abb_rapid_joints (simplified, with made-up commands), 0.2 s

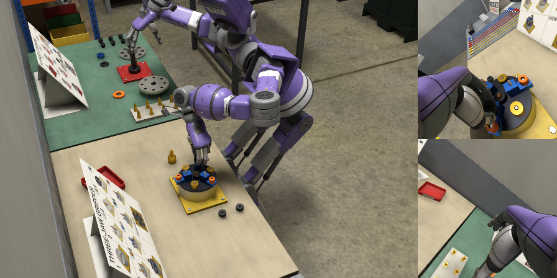R joints 132 48 -51 125 -94 115 -109, 421 -156 331, 0 0 -100, 100 0 0, 96, tips 15 -12 123, 21 106 124, 4 106 125, -13 107 122. L joints 144 61 -114 123 79 -114 150, 423 325 120, 0 0 -100, 4 -100 0, 18, tips 14 -30 124, 24 -63 125, 6 -62 124, -11 -43 56. Torso joints 358. Base. Camera 888 1447 1211, -32 -70 -64, -90 43 -2
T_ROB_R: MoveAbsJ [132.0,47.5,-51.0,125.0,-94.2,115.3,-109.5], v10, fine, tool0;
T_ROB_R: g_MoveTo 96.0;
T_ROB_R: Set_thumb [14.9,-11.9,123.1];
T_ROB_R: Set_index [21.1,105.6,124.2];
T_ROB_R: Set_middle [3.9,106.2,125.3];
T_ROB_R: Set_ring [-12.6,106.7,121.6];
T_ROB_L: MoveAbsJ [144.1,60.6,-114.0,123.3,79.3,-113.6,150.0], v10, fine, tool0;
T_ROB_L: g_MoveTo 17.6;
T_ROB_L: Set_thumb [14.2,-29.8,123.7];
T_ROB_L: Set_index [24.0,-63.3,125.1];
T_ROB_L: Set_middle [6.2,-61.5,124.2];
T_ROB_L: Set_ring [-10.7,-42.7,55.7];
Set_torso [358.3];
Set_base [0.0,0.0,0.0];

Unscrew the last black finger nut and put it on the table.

T_ROB_L: MoveAbsJ [144.3,61.1,-114.0,124.0,78.3,-113.2,148.1], v20, fine, tool0;
T_ROB_L: g_MoveTo 4.3;
T_ROB_L: Set_thumb [13.2,-29.8,123.7];
T_ROB_L: Set_index [24.0,-62.3,125.1];
T_ROB_L: Set_middle [6.2,-60.5,124.2];
T_ROB_L: Set_ring [-10.7,-42.8,55.6];
Set_base [0.0,0.1,0.0];
